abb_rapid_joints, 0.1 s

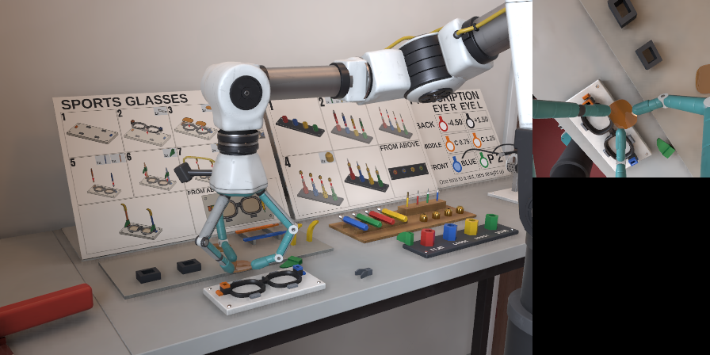R joints 62 0 -85 80 -119 89 -35, 403 182 8, 1 0 -100, 40 -92 1, 35, tips 0 -23 166, 21 12 167, -21 11 167. Torso joints 413. Camera -278 584 369, 81 -54 -24, -55 -83 0
MoveAbsJ [62.5,0.2,-85.4,79.7,-119.4,89.2,-35.1], vmax, fine, tool0;
g_MoveTo 35.0;
Set_thumb [0.0,-23.3,166.1];
Set_index [21.4,12.0,167.0];
Set_middle [-21.0,11.5,167.4];
Set_torso [412.6];

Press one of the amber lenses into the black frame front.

MoveAbsJ [61.3,-1.2,-87.4,83.3,-120.1,90.1,-31.8], vmax, fine, tool0;
g_MoveTo 20.3;
Set_thumb [0.0,-20.1,164.5];
Set_index [15.4,9.1,164.7];
Set_middle [-15.1,8.6,165.1];
